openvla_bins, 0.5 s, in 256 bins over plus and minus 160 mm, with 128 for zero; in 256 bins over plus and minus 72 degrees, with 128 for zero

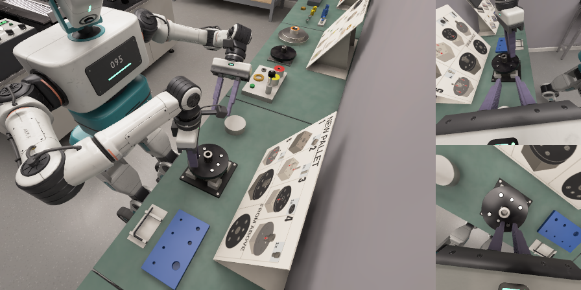R -73 45 720, 1 62 79, -6 78 -62, 22. L 11 -115 785, -25 97 4, -95 -25 21, 40. Base. Camera 695, -1 -61 -79

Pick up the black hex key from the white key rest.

91 127 65 152 141 134 43 62 170 88 132 132 132 79 128 128 128
